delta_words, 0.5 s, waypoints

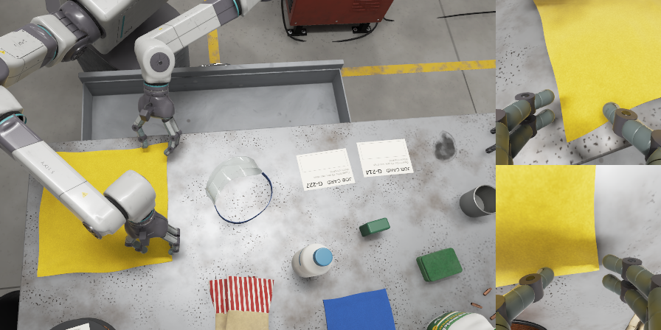R -149 960 109, 10 94 -33, 99 -8 9, 50, tips 0 -34 145, 12 33 146, -12 33 146. L -171 960 376, -5 76 -65, -96 14 25, 50, tips 0 34 145, 12 -33 146, -12 -33 146. Camera 1154, 7 94 32, 100 -8 0

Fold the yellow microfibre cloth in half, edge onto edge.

R right 2 down 22 near 6 ccw 1 open 1t500500499i500500500m500500500 L down 22 near 8 cw 1 open 1t500500499i500500500m500500500
